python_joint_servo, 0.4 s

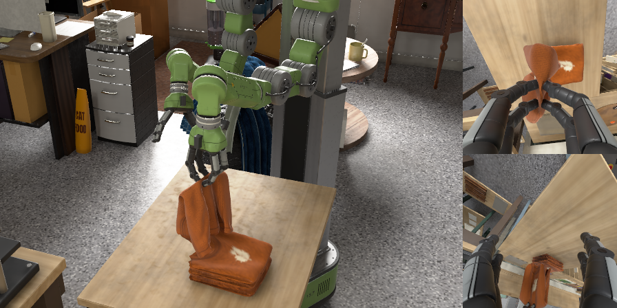R joints -18 -8 25 113 154 127 -5, 466 10 160, 32 44 -84, -93 29 -21, 126, tips 18 -74 147, 18 74 147, -18 74 147, -18 -74 147. L joints 20 30 59 27 60 -147 -29, 612 385 260, 7 1 -100, -36 93 -1, 0, tips 18 8 145, 18 -8 144, -18 -8 145, -18 9 145. Torso joints 713. Base. Camera 1271 1375 1024, -52 -69 -50, -80 59 1
right.servo_j([-0.309, -0.142, 0.444, 1.970, 2.688, 2.216, -0.084])
right.gripper.move(0.126)
right.move_thumb(0.018, -0.074, 0.147)
right.move_index(0.018, 0.074, 0.147)
right.move_middle(-0.018, 0.074, 0.147)
right.move_ring(-0.018, -0.074, 0.147)
left.servo_j([0.344, 0.531, 1.035, 0.467, 1.047, -2.565, -0.510])
left.gripper.move(0.000)
left.move_thumb(0.018, 0.008, 0.145)
left.move_index(0.018, -0.008, 0.144)
left.move_middle(-0.018, -0.008, 0.145)
left.move_ring(-0.018, 0.009, 0.145)
torso.move(0.713)
base.move(0.000, 0.000, 0.000)

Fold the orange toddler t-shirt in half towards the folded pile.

right.servo_j([-0.309, -0.139, 0.436, 1.975, 2.688, 2.217, -0.084])
left.servo_j([0.363, 0.689, 0.910, 0.347, 1.018, -2.460, -0.446])
left.move_thumb(0.018, -0.015, 0.131)
left.move_index(0.018, 0.023, 0.124)
left.move_middle(-0.018, 0.027, 0.123)
left.move_ring(-0.018, -0.026, 0.123)
base.move(0.000, 0.000, -0.001)
